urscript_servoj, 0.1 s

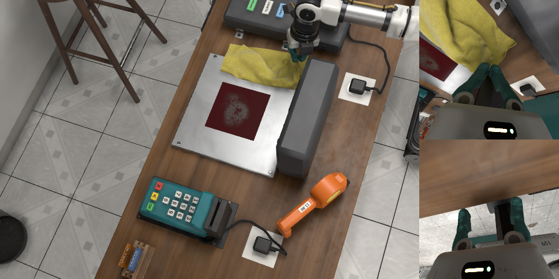R joints -32 20 2 104 -1 55 35, 399 46 58, 1 0 -100, 0 -100 0, 72. L joints 32 72 65 32 111 -88 -65, 625 371 75, 8 16 -98, -88 -46 -15, 1. Torso joints 610. Camera 437 1037 1256, 26 -29 -92, -92 -36 -14
servoj([-0.5512, 0.3517, 0.0424, 1.8234, -0.0226, 0.9596, 0.6036]) # right
rq_move(0) # right
servoj([0.5568, 1.2510, 1.1358, 0.5520, 1.9424, -1.5347, -1.1423]) # left
rq_move(253) # left
set_torso([0.610])

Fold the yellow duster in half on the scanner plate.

servoj([0.5598, 1.2738, 1.1543, 0.5509, 1.9591, -1.5680, -1.2898]) # left
rq_move(254) # left
